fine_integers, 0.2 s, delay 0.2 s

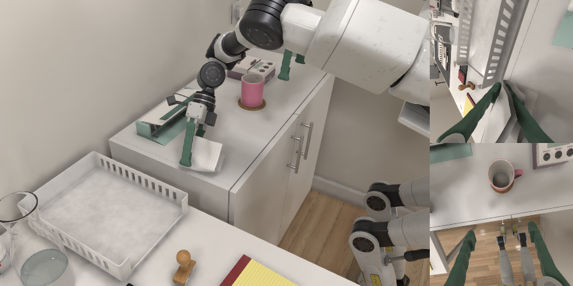R 510 46 983, 0 0 -100, 0 -100 0, 124. L 645 431 820, -10 66 -74, 12 -73 -67, 2. Camera 170 1058 1469, 42 -68 -60, -85 -52 0
50993,4572,98350,-31415,-4,-18,12400,64484,43051,81969,-24000,-1862,620,195

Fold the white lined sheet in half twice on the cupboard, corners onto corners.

51073,4578,98322,-31416,1,-11,12400,64470,43667,82837,-25420,-1977,485,3264
